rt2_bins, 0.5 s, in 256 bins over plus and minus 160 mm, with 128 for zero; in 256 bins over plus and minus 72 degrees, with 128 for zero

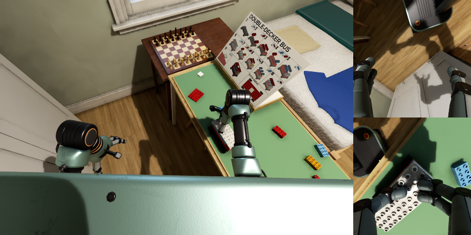R 455 -213 90, 1 1 -100, 95 -31 1, 15, tips 0 -17 129, 12 15 130, -12 15 130. L 258 258 196, 0 0 -100, -93 36 0, 126, tips 0 75 145, 12 -74 147, -12 -74 147. Base. Camera 115 2 816, 46 1 -89, 2 -100 0

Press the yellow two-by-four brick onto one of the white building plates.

0 128 128 152 128 128 128 221 128 128 128 128 128 128 128 128 128 128 128 128 128 128 128 0 128 128 128 128 128 128 128 128 128 128 128 128
